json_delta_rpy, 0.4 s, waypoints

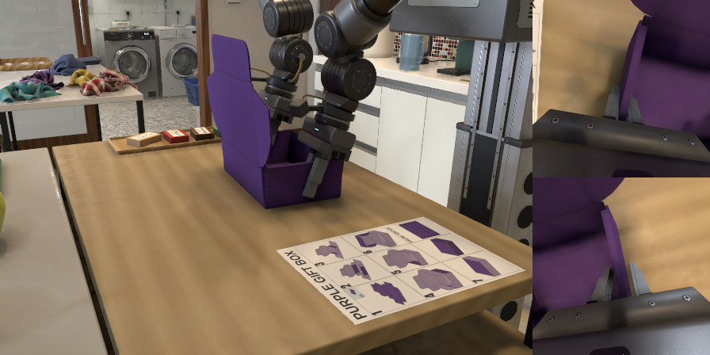R 517 -75 40, 34 2 -94, -3 -100 -3, 30. L 523 148 26, 35 0 -94, -2 -100 0, 9. Base. Camera 939 902 351, -38 -86 -33, -91 41 0

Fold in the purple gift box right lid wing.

{"right": {"position": {"x": 6.2, "y": -31.9, "z": 73.2}, "rotation": {"roll": 14.7, "pitch": 4.2, "yaw": 1.8}, "grip": 0.09}, "left": {"position": {"x": -0.7, "y": 0.4, "z": -12.1}, "rotation": {"roll": -0.1, "pitch": 0.5, "yaw": 0.1}, "grip": 0.00}, "base": {"forward": 0.2, "left": 0.0, "turn_left": 0.0}}
